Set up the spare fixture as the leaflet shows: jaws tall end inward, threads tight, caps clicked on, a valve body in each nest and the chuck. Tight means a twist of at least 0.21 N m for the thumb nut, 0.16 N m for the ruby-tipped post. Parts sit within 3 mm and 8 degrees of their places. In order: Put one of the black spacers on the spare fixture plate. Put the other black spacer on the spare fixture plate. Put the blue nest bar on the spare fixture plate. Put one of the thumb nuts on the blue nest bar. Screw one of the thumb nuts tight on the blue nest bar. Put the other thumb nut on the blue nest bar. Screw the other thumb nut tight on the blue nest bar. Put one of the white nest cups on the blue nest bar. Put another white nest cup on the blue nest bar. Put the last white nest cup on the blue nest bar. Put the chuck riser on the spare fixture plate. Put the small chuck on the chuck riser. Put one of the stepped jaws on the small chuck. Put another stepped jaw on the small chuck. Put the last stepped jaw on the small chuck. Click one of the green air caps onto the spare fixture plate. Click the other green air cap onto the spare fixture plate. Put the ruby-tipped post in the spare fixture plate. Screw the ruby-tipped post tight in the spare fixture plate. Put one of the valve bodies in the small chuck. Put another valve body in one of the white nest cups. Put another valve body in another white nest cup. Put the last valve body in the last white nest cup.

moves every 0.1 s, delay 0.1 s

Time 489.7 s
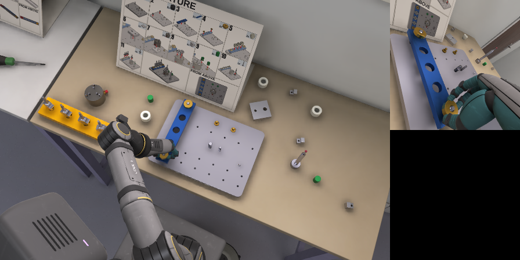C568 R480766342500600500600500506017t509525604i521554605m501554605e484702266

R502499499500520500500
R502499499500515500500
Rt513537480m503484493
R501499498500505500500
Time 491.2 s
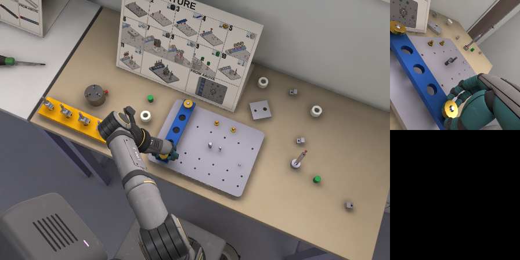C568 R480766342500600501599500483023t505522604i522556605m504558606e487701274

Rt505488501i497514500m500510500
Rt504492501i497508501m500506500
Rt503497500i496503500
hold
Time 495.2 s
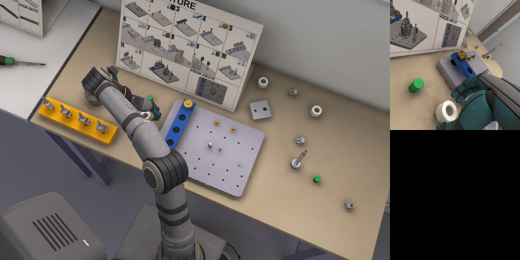C568 R465773376500600500598500482046t513510604i518569605m504568606e486719315

R501503500
hold
hold
hold
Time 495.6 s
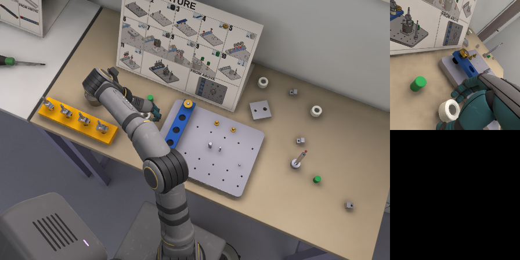C568 R465775376500600500598500482046t513510604i518569605m504568606e486719316

Rt501507500i500494500m500494499
Rt502515501i500491501m500490500
Ri500491500
Rt501509500i500492500m500493500
Rt500505500
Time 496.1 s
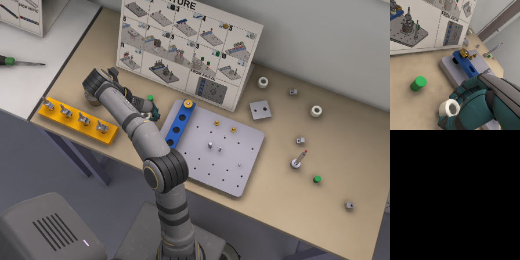C568 R465775376500600500598500482026t514522605i518560606m504560606e486719316

Rt500507499i500495500m500493499
Rt500509498i500493499m500491498
Ri499492498m500490497
Rt499510498i499491497m500489496
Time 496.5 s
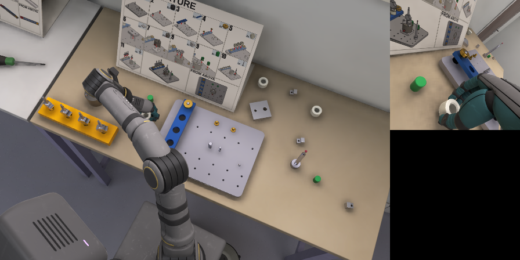C568 R465775376500600500598500482024t515521606i518558606m503558606e486719316

Rt499511497m500490495
Rt498514497
hold
hold
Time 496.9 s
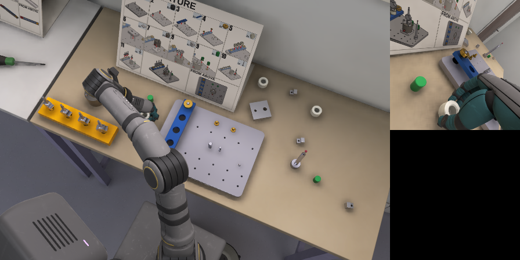C568 R465775376500600500598500482023t514519606i517555605m503555604e486719316

R501496499
R501492499
R501486499
R501481500
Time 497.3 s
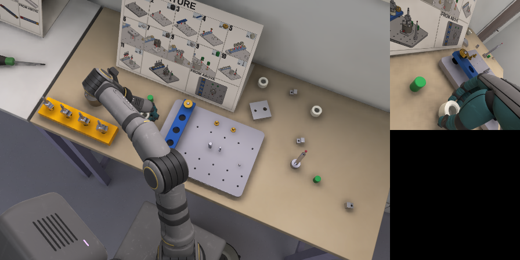C568 R465774376500600500598500482023t514519606i517554605m502555604e486719315

R501475500
R501469500
R504463497500499500500
R508460492e496489486
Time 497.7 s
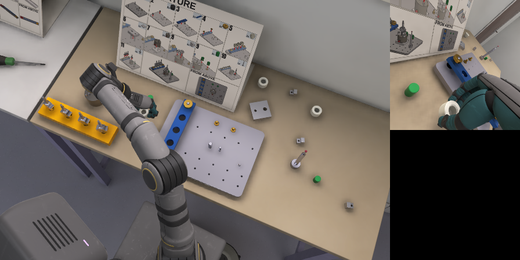C568 R465767376500600500598500482023t514519606i517554605m502555604e485718315

R516464483
R523472473
R530483466
R534492462
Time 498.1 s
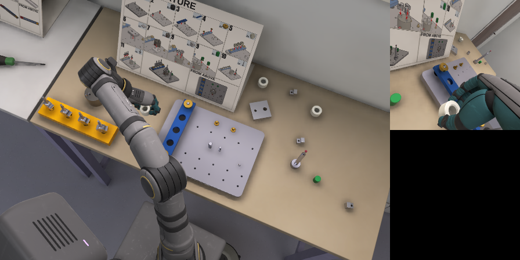C568 R469755372500600500599500483023t514519606i517554605m502555604e486713308

R534499461
R533502462
R528506467
R523510473
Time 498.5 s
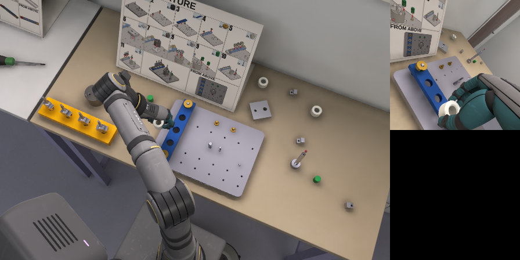C568 R480754358500600500599500483023t514519606i517554605m502555604e490704288

R516515483
R509518491500500500500
R504517496
R502514499
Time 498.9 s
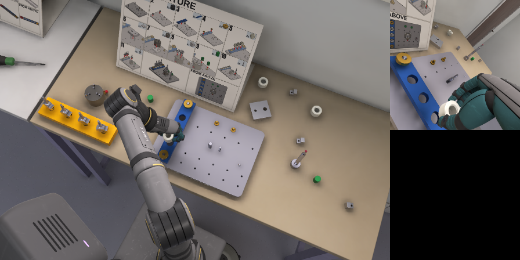C568 R485759352500600500599500483023t514519606i517554605m502555604e490702282

R501509500
hold
R501501500
hold
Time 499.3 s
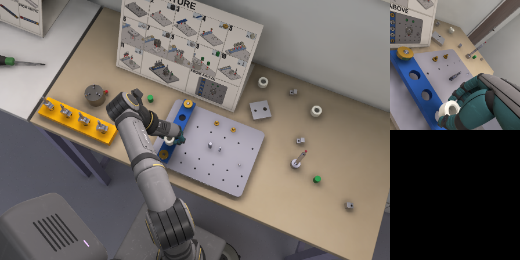C568 R485762352500600500599500483023t514519606i517554605m502555604e490702283

hold
R501500500501500502500
R501501500503500505500
R502502500503500506500
R502503500503500506500
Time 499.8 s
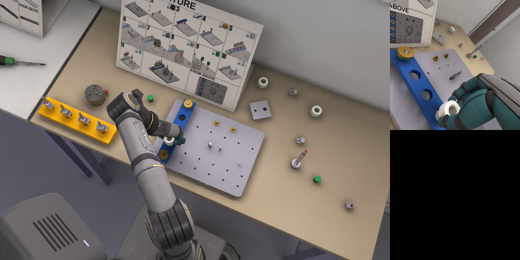C568 R485762352497600502599503483023t514519606i517554605m502555604e490702281

R502503500
R502503500
R501503500
R501504500
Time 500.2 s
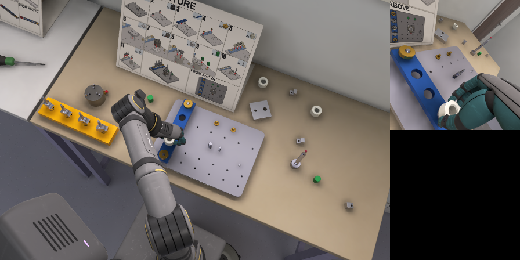C568 R485763352493600504598507483023t514519606i517554605m502555604e490702279

R501504500
R501504500
R501504500
R501505500
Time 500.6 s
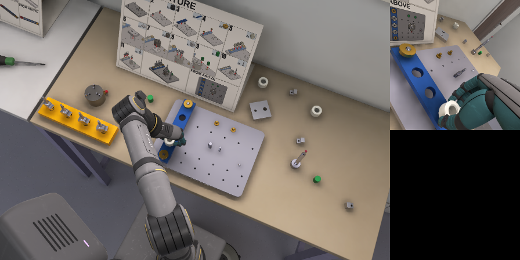C568 R485765352493600504598507483023t514519606i517554605m502555604e490702280

R501505500
R501504500
R501503500
hold
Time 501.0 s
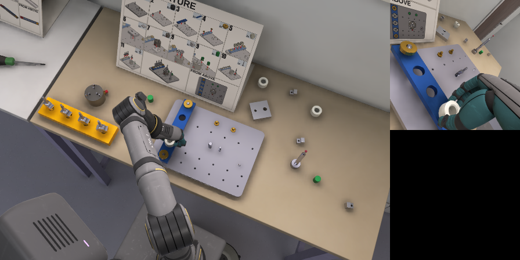C568 R485766352493600504598507483023t514519606i517554605m502555604e490702280

R501501500
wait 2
Rt499504500i500501501m501501501
Rt500501500i500500501m500499500
Rt500499500i500501500m500501500
Rt500499499i500501499m500501499
Rt500498499i500502499m500502499
Rt500498500i500503500m500503500
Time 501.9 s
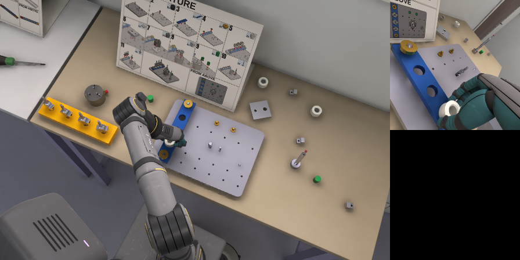C568 R485767352493600504598507483026t514517606i517556605m503556604e490702280

Rt500492500i500509501m500509501
Rt499492499i500512501m500511501
Rt499495499i500509500
Rm501504501
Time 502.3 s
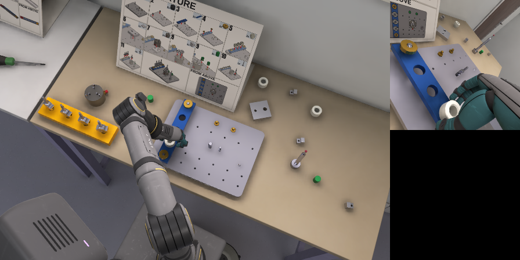C568 R485767352493600504598507483040t514511605i517564605m503564605e490702280

hold
R501496500t500501500e500496500
R501489500e500488500
R501479500e500479500
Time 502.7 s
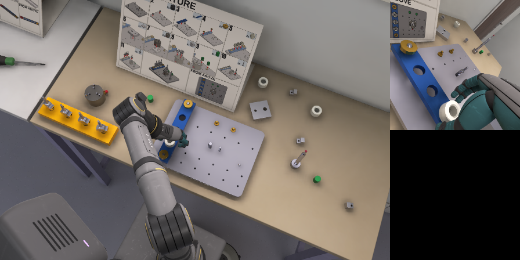C568 R485766352493600504598507483046t513510605i517568605m503568606e490702280

R501470500e500473500
R501466500e500471499
R501466500e500471499
R501469500e500472500
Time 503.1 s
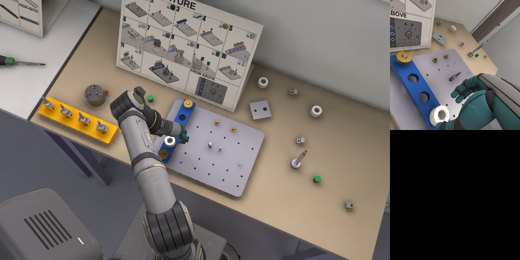C568 R485756352493600504598507483045t513510605i517568605m504568606e490692280

R501471500e500472500
R501472501e500472501
R500476500e500472501
R501483500e500476502
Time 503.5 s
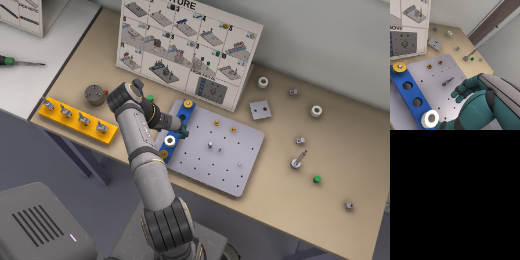C568 R485747352493600504598507483045t513510605i517568605m504568606e490685280

R501491500
hold
hold
hold
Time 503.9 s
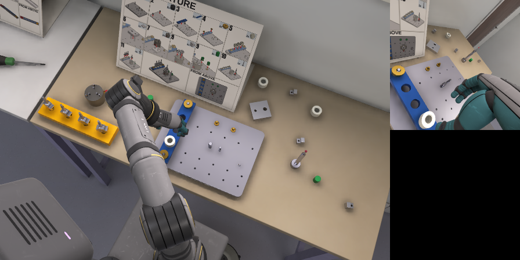C568 R485744352493600504598507483045t513510605i517568605m504568606e490679280

R505499501500499500500
R510499502500498499500
R517498504500497499500
R522498505500496499500
R529497506500494499500
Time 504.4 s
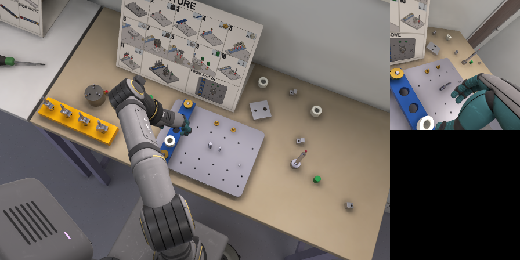C568 R488744353494600504599507485045t513510605i517568605m504568606e490679280

R534497507500492498500
R541497508500490498500
R547497510500489498500
R552496511500488499500
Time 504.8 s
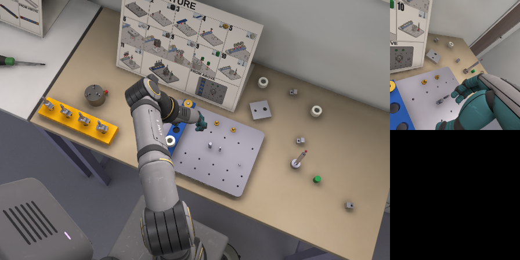C568 R499743355495600503600505494045t513510605i517568605m504568606e490679277

R555496511500488498500
R557496511500487498500
R558496511500487498500
R559496512500487498500
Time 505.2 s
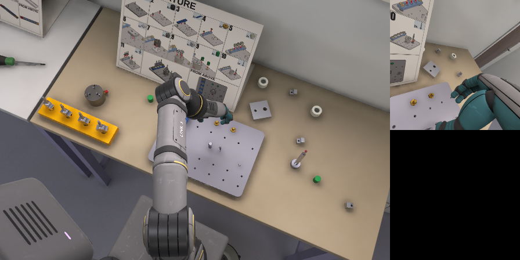C568 R519742359497600502599503510045t513510605i517568605m504568606e492679276

R559496512500487499500
R558497512500487499500
R557497513500487498500
R557500513500488498500
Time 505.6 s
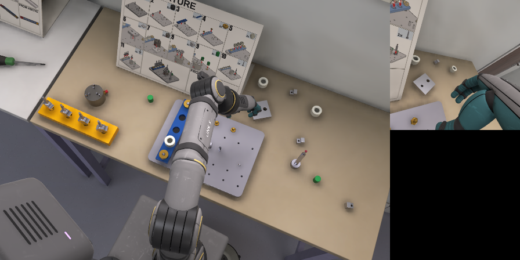C568 R535741363497600501597503523045t513510605i517568605m504568606e494679278

R557504514500489498500
R557509514500490499500
R556513515500490499500
R554516516501491499500
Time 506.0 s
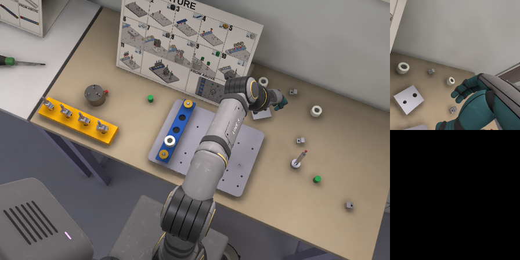C568 R554742367499600500594501535045t513510605i517568605m504568606e499680284

R553518517501491499500
R553519517501492499500
R554520516501492499500
R554520516501492499500
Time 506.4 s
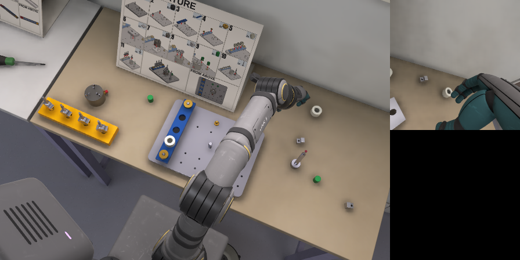C568 R573749373500600500589500545045t513510605i517568605m504568606e510685294

R553520516501492500500
R551520516501492500500
R548520515500493500500
R540523513500494500500
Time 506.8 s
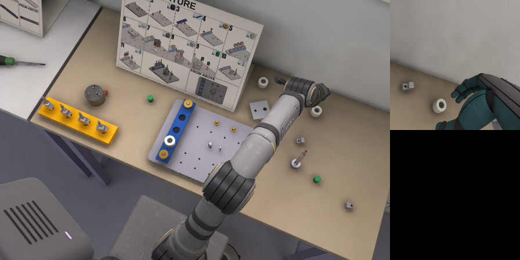C568 R588755377500600500586500552045t513510605i517568605m504568606e519691299

R530526511501495500500
R518528507
R509527503
R502522501
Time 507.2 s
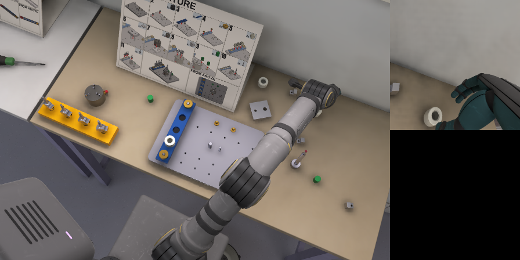C568 R598764380500600500583500556045t513510605i517568605m504568606e529701304

R500517500
R499510500
R500505500
hold
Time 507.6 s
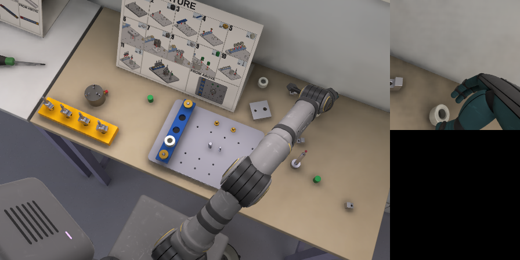C568 R598768381500600500583500556045t513510605i517568605m504568606e529702304

hold
R500500500
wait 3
R500500500
hold
hold
R500504500
R500507500
R500511500499501500500
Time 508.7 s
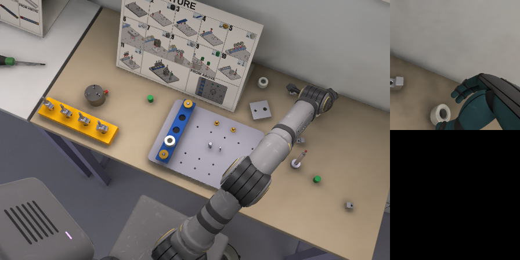C568 R598769381500600500583500556045t513510605i517568605m504568606e529702305

R500512500
R499511500
R499510499
R500508499
